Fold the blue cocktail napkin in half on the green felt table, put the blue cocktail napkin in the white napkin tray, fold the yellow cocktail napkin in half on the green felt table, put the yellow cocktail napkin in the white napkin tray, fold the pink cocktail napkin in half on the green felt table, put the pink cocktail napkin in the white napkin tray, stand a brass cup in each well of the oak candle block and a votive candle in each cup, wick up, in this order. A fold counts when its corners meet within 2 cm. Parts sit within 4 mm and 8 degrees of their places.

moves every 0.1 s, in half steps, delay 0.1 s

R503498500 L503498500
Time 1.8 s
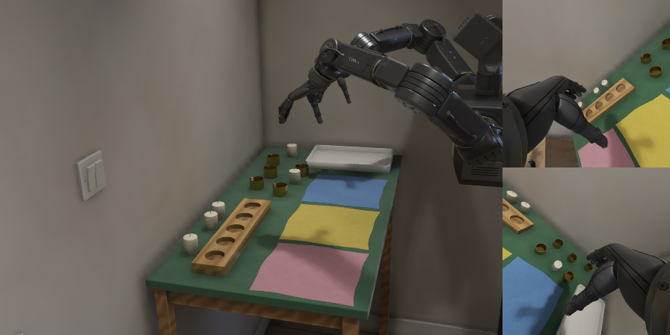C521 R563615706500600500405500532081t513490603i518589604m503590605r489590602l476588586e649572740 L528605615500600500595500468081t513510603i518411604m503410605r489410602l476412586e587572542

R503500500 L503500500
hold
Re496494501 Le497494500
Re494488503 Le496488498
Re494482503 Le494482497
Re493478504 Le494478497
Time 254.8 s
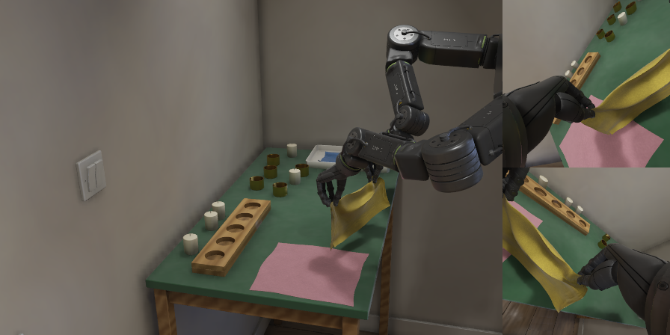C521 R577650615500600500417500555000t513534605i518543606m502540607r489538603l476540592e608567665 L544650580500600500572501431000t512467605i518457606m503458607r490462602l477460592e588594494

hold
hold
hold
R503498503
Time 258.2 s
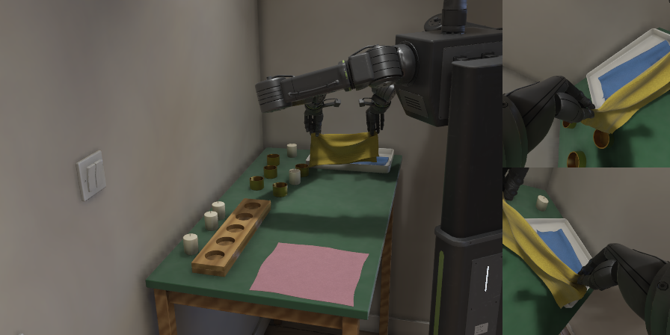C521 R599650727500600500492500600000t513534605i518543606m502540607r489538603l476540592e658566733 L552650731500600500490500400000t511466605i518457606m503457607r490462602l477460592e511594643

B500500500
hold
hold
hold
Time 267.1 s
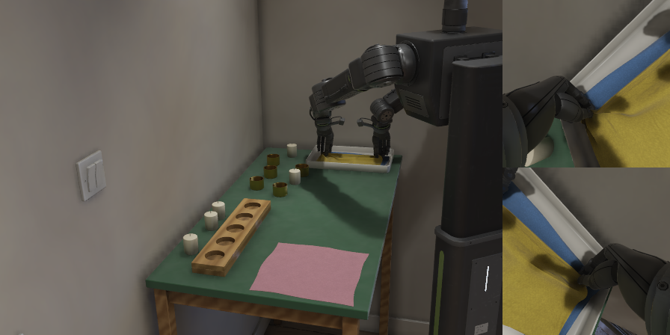C521 R611683755495597478522523595000t513535605i518543606m502541607r489538603l476540592e671593734 L566683770492597479469477408000t509465604i518459605m503456608r490462602l477460592e557607690

hold
hold
hold
L500496494
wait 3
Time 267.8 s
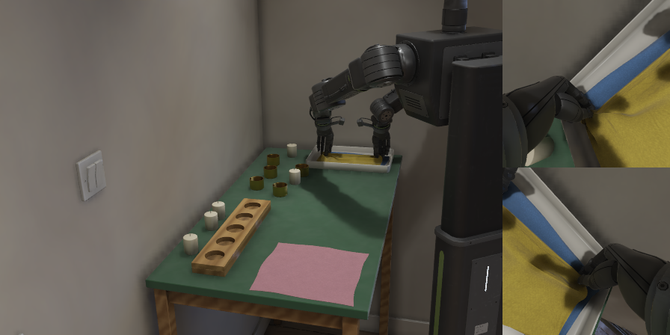C521 R611683755495597478522522595000t513535605i518543606m502541607r489538603l476540592e671593734 L566683770492597479469477408000t509465604i518459605m503456608r490462602l477460592e556607690

Rt504533481 Lt508468482i497518490
Rt503523488i498488494m502495495r500505500l499504500 Lt506477489i498511495m501508495r499495501l499496500
Rt500503497i499504500m501508499r499511501l499511501 Lt504498498i499495500m501495498r499487501l498488501
Rt500487500i500512500m500516501r500517500l500518500 Lt503513500i500485501m501488498r500482500l500481500
Rt500484500i502513500m501515499r500512500 Lt503516500i498482500m501487499r500486499
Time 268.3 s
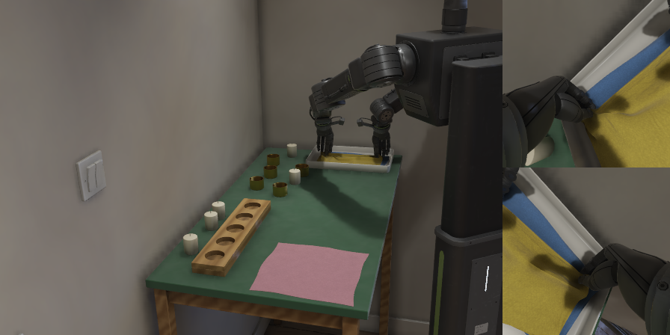C521 R611683755495597478522522595000t513535604i517547606m503545606r489546603l475547593e671593734 L566683770492597479469477408000t510465604i519457605m503453606r489454603l475453593e556607690

Rt499484501i501512499m501512499r501506499 Lt502516500i498485499m501490499r501491499l501492499
Rt500493500i500505499m501504498r501505499l501504499 Lt501507500i499494499m500496499l501496499
Rt500499500m500501500r500504500 Lt500501500i500499500
Ri500499500r500503500
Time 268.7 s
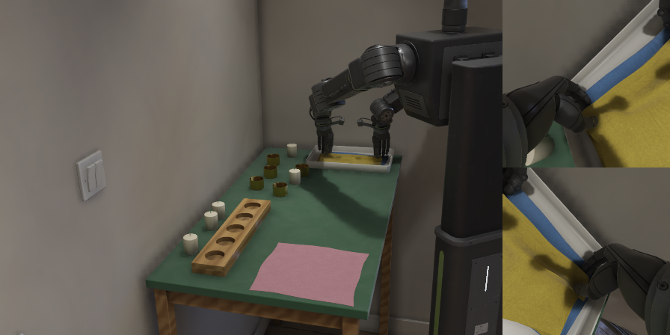C521 R611683755495597478522522595026t513520604i518559605m504559605r490556602l477559592e671593734 L566683770492597479469477408026t513480604i517441605m504442605r490442602l477441592e556607690

Rl500501500
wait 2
R503486500501500501500t500494500i500506500m500506500r500506500l500506500 L504486499501500499500t500507500i500494500m500494500r500493500l500494500
R503472503503500500500t500491500i500509500m500509500r500510500l500509500 L504472502504498496500t500509500i500491500m500491500r500491500l500491500
R501452501507496499500 L500452497509496495500r500492500
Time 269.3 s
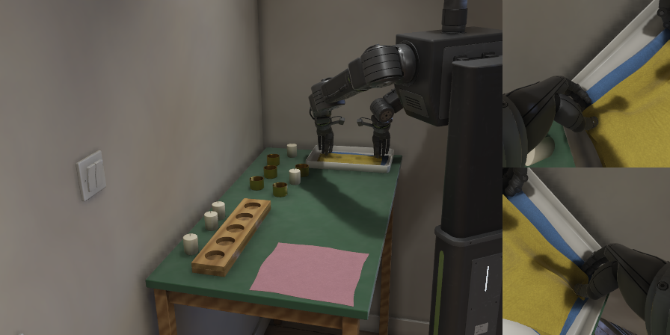C521 R611683755495597478522522595030t513518604i518561605m503561605r490561602l477563592e671593734 L566683771493597479469478408031t512482604i518439605m503439605r490438602l477437591e556607690

R497438494511490498500t500495500 L495436488512492495500l500496500
R492430486516484496500r500501500e505454509 L488428475514488495500
R488428478517478498500e500450508 L484428465514482495500
R485430475517474498500 L483430458514480495500e413466450
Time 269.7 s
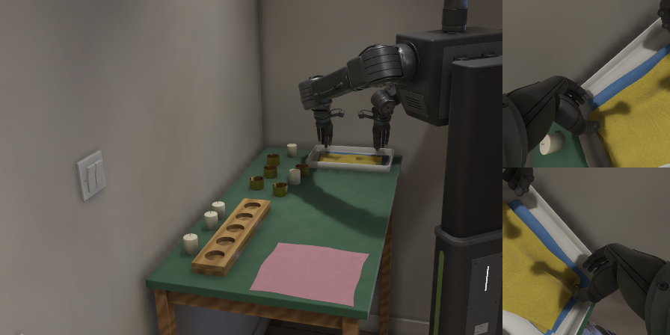C521 R610673755497599485516515597042t513512604i518567605m503567605r490568602l477569592e673587736 L565673769496599485473485405042t512488604i518433605m503433605r490433602l477431591e545604685

R484434474516472499500 L482432454514478495500
R481438471514470498500 L482436451513476496500
R479442468513468499500 L481440450513476496500
R479448468511468500500 L479448451511478498500
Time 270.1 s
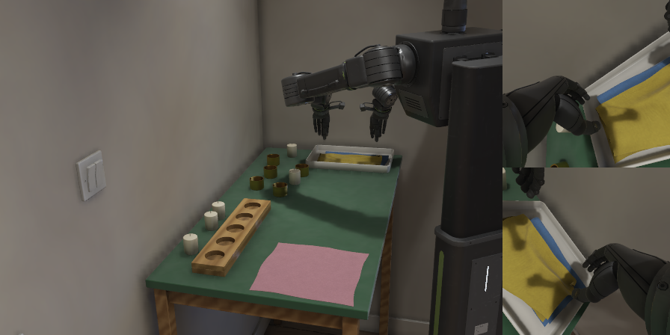C521 R608662751500600494500506600043t513512604i518567605m503567605r490568602l477569592e673579737 L562662763499600494485493401043t512488604i518433605m503433605r490433602l477431591e531599677

R479456468510470502500 L481456452510480499500
R484466474507476502500 L485466460507482499500
R488476478506482500500 L489476470504486499500
R493486487 L494486481
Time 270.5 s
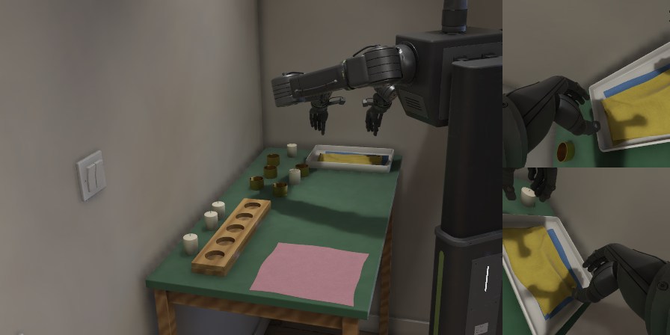C521 R604655746500600499484501599043t513512604i518567605m503567605r490568602l477569592e673574737 L559655756500600500496500400043t512488604i518433605m503433605r490433602l477431591e523597668

hold
hold
hold
hold
hold
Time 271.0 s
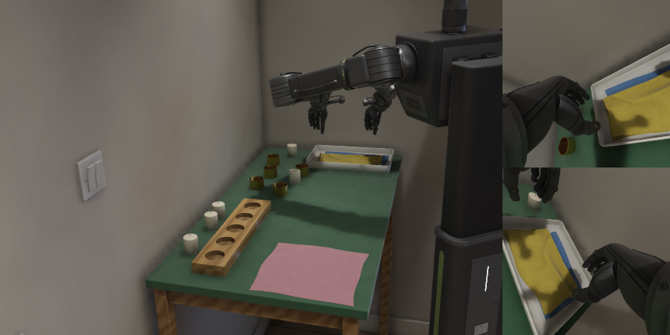C521 R603654745500600500481500598043t513512604i518567605m503567605r490568602l477569592e673573737 L558654754501600500499500400043t512488604i518433605m503433605r490433602l477431591e521596666

hold
L503500500
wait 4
B498501502
B493504509
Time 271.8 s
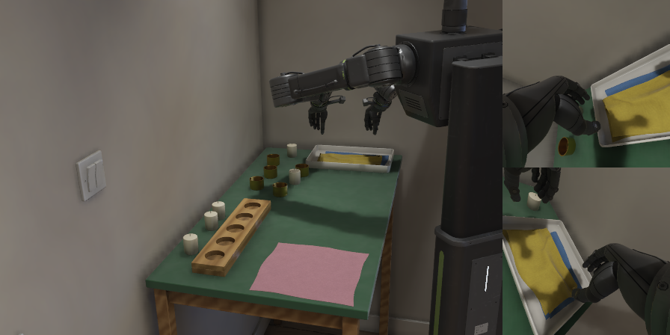C521 R603654745500600500481500598043t513512604i518567605m503567605r490568602l477569592e673573737 L558654755501600500499500400043t512488604i518433605m503433605r490433602l477431591e522596666

B486509520
B479514530
B472518540
B465522549
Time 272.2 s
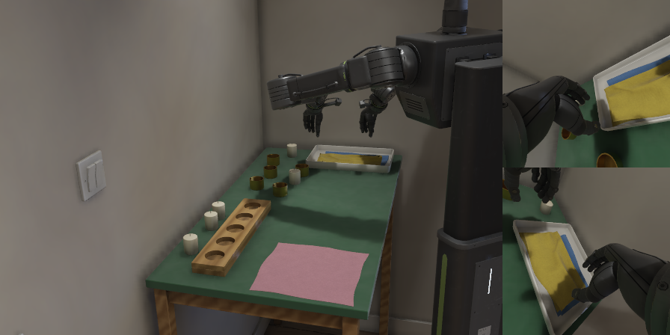C521 R596655738500600500476500597043t513512604i518567605m503567605r490568602l477569592e665573732 L551655745500600499504499400043t512488604i518433605m503433605r490433602l477431591e518596653

B458525557
B453528564
B449530570
B446531575
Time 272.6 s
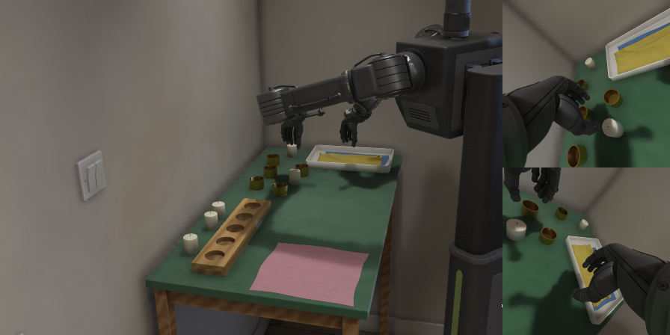C521 R574654709500600500460500592043t513512604i518567605m503567605r490568602l477569592e644573715 L528654708501600500520500402043t512488604i518433605m503433605r490433602l477431591e512596613

B443532579
B441533581
B440534581
B441534580
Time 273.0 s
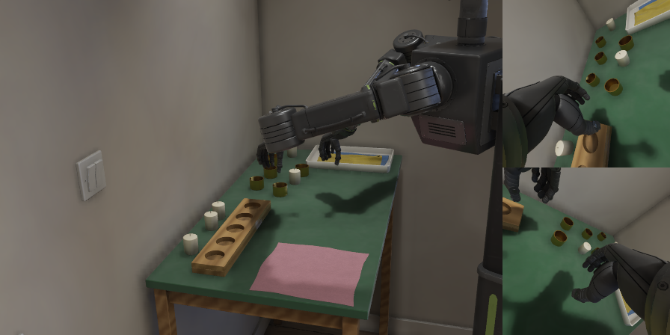C521 R553654664500600500440500580043t513512604i518567605m503567605r490568602l477569592e619573686 L508655652501600500543500409043t512488604i518433605m503433605r490433602l477431591e514596556

B444533577
B447531574
B450529569
B454527562
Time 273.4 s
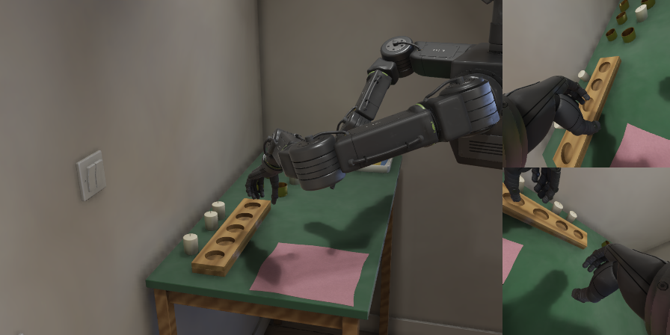C521 R543654614500600500423500564043t513512604i518567605m503567605r490568602l477569592e602573653 L502654593501600501562500422043t512488604i518433605m503433605r490433602l477431591e530596502

B460524555
R503498503 B466520547
Re499494499 B473517538
B480513528
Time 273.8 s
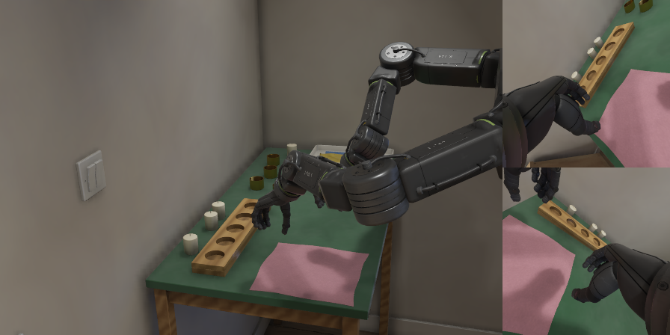C521 R543654578500600500414500550043t513512604i518567605m503567605r490568602l477569592e595573626 L507654550501600501575500433043t512488604i518433605m503433605r490433602l477431591e549596466

B488508517
B495503507
hold
hold
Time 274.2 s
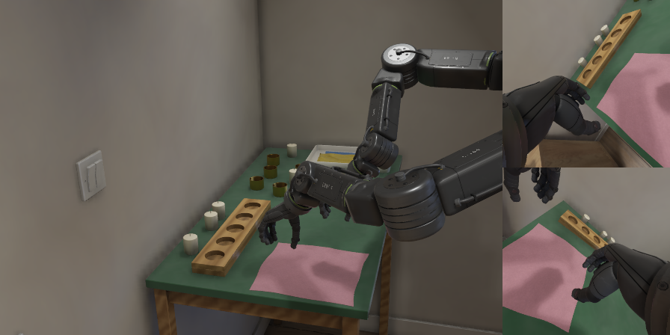C521 R545654566500600500411500545043t513512604i518567605m503567605r490568602l477569592e594573616 L510654536501600501578500438043t512488604i518433605m503433605r490433602l477431591e557596454

hold
hold
hold
hold
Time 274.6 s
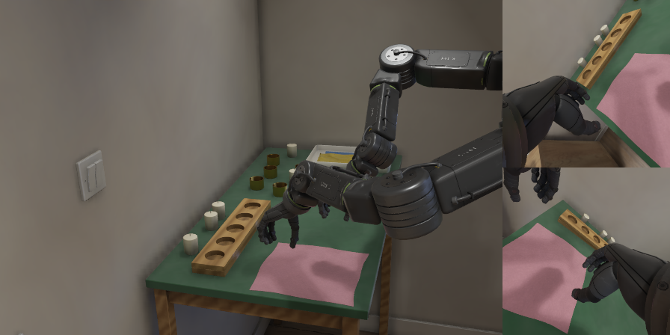C521 R544654567500600500411500545043t513512604i518567605m503567605r490568602l477569592e593573616 L509654537501600500578500438043t512488604i518433605m503433605r490433602l477431591e557596454

hold
hold
R491500511500498500500 L498500504500498500500
R481502520 L495500507500494500500
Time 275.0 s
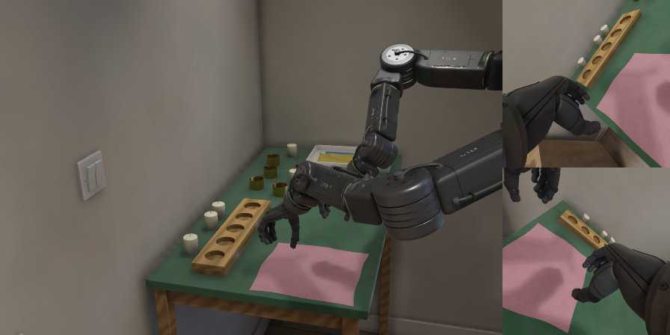C521 R544654567500600500411500545043t513512604i518567605m503567605r490568602l477569592e593573616 L509654537501600500578500438043t512488604i518433605m503433605r490433602l477431591e557596454

R463506537500496500500 L488506511500488500500
R448512547500494500500 L482510516499484501500
R440518556500492500500e504508510 L478518520499482501500
R438522557500492503500 L476522522500482503500
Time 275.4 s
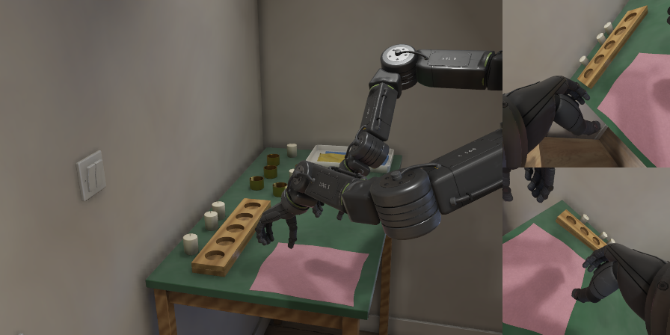C521 R539655571500600500410500543043t513512604i518567605m503567605r490568602l477569592e594573618 L508655538501600500581499442043t512488604i518433605m503433605r490433602l477431591e557597456

R440528556500492503500 L476528522500484503500
R441534554500492503500 L478532520500484503500
R441540551501492501500 L478538517500482503500
R444546549501492501500e492536483 L479544519501482501500
